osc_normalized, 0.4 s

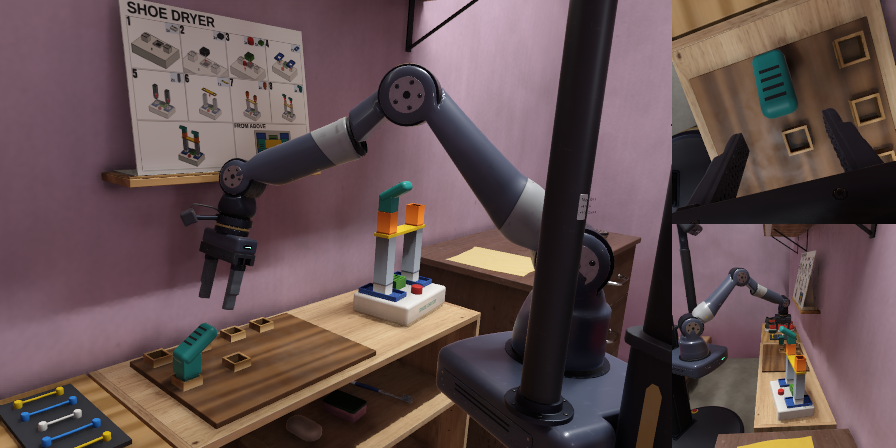R 396 500 882, -9 23 -97, 93 37 0, 68. Base. Camera -557 690 1227, 89 -40 -20, -40 -92 5

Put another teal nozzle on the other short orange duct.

[-0.138, 0.287, -0.165, 0.004, 0.010, 0.049, -0.23, 0.000, 0.000, 0.000]
